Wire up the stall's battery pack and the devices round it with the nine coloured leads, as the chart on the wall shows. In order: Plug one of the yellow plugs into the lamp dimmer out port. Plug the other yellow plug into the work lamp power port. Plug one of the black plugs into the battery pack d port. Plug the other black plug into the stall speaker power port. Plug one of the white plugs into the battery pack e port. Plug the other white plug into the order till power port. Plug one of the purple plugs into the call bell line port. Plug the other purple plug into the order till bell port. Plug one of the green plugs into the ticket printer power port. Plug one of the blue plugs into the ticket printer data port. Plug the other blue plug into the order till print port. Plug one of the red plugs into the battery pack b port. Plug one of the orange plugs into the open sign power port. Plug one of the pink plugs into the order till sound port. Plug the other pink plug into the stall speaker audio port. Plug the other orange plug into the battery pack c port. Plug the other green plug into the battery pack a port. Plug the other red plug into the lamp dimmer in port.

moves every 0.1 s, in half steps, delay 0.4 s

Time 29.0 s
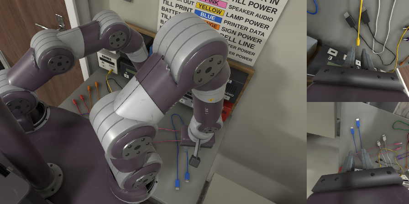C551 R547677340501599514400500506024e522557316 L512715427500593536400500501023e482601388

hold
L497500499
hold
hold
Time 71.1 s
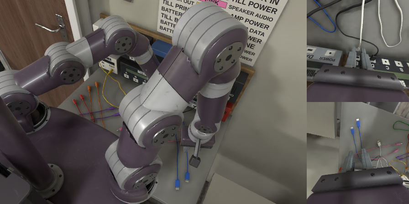C551 R548678340501599514400500506025e529555321 L529714425517593533411500546016e486602387

L497498499
hold
hold
hold
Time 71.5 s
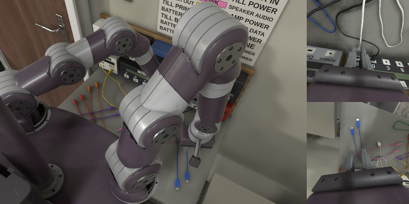C551 R548678340501599514400500506025e529555321 L529714425517593533411500547016e486603387

L496498504
L496498509499502498500
L496500509
L498500510
L501498511
L503496510
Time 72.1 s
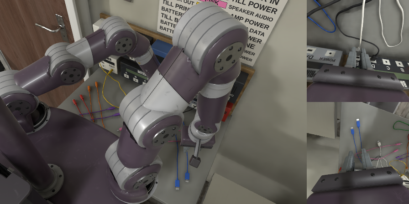C551 R548678340501599514400500506025e529555321 L529714426517593533412500547016e485603388

L504498509
L505498511
L507498514
L508500516
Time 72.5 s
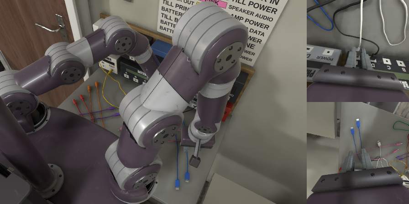C551 R548678340501599514400500506025e529555321 L529714428518593533412500547016e485604389

L509500518
L507500514
hold
L505500511
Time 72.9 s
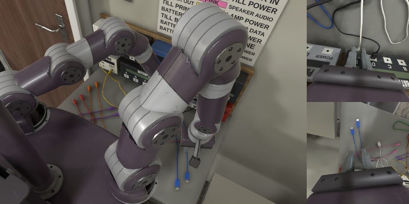C551 R548678339501599514400500506025e530555321 L530714429517593532412500547016e485605390

L504500507
L501498502
L499498498
L498498496
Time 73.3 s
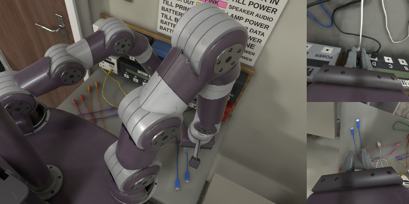C551 R547678339501599514400500506025e529555321 L530714430517593532412500547016e485605390

hold
hold
hold
hold
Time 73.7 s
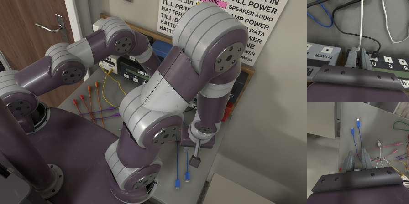C551 R548678340501599514400500506025e530555321 L530714430518593533412500547016e485604389

L496498497500500500515
L496498497500500500511
hold
hold
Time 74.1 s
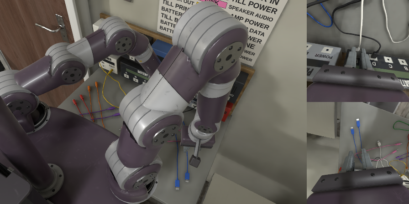C551 R548678340501599514400500506025e529555321 L530714430518593533412500547016e485604389

L496494497
L489476483
L479458463500502500500
L469456437500510500500
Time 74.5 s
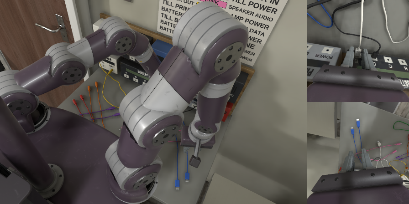C551 R548678340501599514400500506025e529555321 L530714429518593533412500547027e485604389

L461462419500520500500
L469474426501536502500
L482484442499552503500
L489492452499560503500
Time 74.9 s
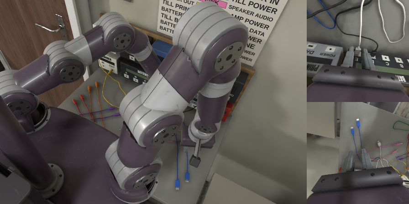C551 R548678340500599514400500506025e529555321 L528708424518593533413500549027e483595385

L488494454499562503500
L487494453499562503500
L487494453499560503500
L487496453499560503500
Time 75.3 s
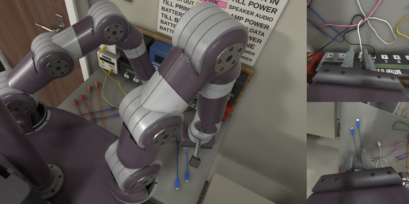C551 R548678339500599514400500506025e530555321 L524703410527593526432499573027e479587380

L489498452501562502500
L491498451501562502500
L489498452500562500500
L490502454500560500500
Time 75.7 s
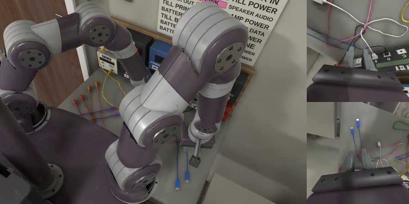C551 R548678340500599514400500506025e530555321 L522702399534593512471498596027e469589376

L489504456500560500500
L487506457500560500500
L486508455500560500500
L486510455502560499500
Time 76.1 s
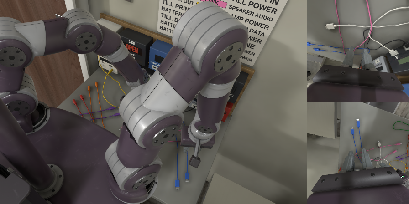C551 R548678340500599514400500506025e530555321 L520702389535594497518497598027e463592372

L486512455502560499500
L487514453500560500500
L488516454500560500500
L488522459502558499500
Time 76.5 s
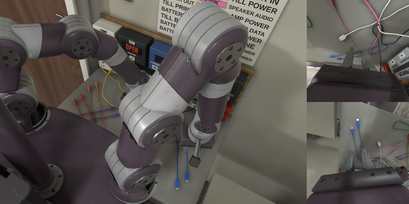C551 R548678340501599514400500506025e530555321 L518704379530594482560496580027e463595371

L490530462502554499500
L495538476500534500500
L498542487499516498500
L498530496
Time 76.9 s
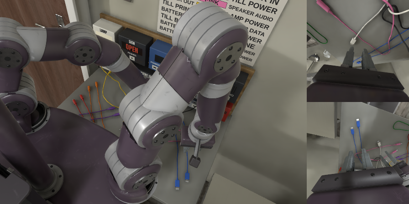C551 R548678340501599514400500506025e529555321 L515708370519594472589495545027e466600369

L498512501
hold
L497498499
hold
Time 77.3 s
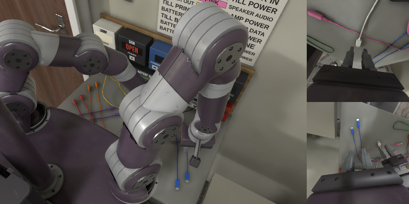C551 R548678340501599514400500506025e529555321 L515717365512594468597495523027e469607369

L495500498
hold
L497498499
hold
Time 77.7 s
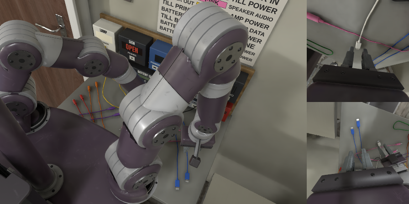C551 R548678340501599514400500506025e530555321 L515717365513594469597494523027e469607369

hold
L500514500494500505500
L504528500489500510500
L504528503493500508500
L501518502
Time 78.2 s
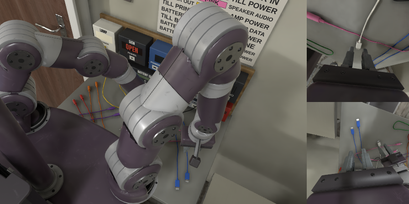C551 R548678340501599514400500506025e530555321 L515717365513594469597494524027e469607369

L498512501
L496510500
L496508500
L497506499499500498473
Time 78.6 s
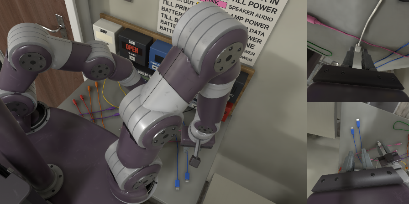C551 R548678340501599514400500506025e529555321 L516723365508593464597501523027e473614371

L500504500
L499504498
hold
hold
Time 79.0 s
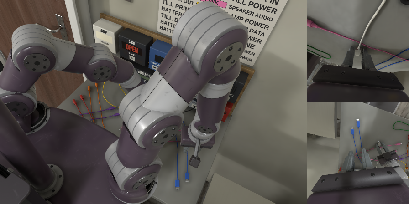C551 R548678340501599514400500506025e529555321 L515725365508593464597501524024e473615372

hold
Le496506496
Le490512494
Le487514491
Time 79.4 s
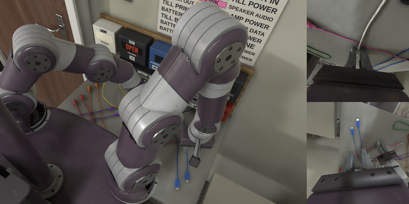C551 R548678340501599514400500506025e530555321 L516725365508593463597501523016e473616372

L497490499
L500464500
L501436506502492499500
L497420517501478502500
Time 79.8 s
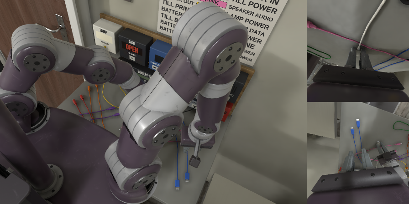C551 R548678340501599514400500506025e529555321 L516725365508593463597501523016e471617371

L496424527498462501500
L498442537500448500500
L497460544500442500500
L497466548500440500500
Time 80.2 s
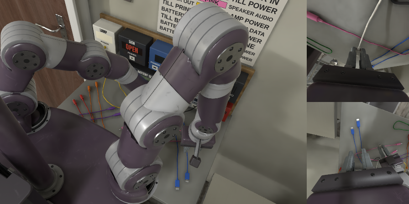C551 R548678340500599514400500506025e529555321 L516714367512593465595500531016e467607370

L496466549500442500500
L496466549501442502500
L494468550501440502500
L493468548500440500500
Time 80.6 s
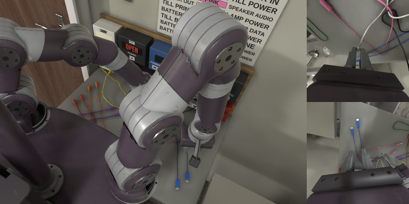C551 R548678340500599514400500506025e529555321 L516703376526593473574500568016e460598371

L493468548502440499500
L493468548503442501500
L493470548500442500500
L491472549500440500500
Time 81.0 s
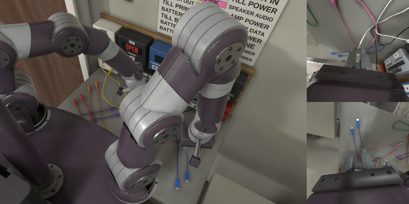C551 R548678340501599514400500506025e529555321 L515697387535593486537500593016e455591372

L491472549501440502500
L491472549501440502500
L492474547502444499500
L490478543502450499500e522468513
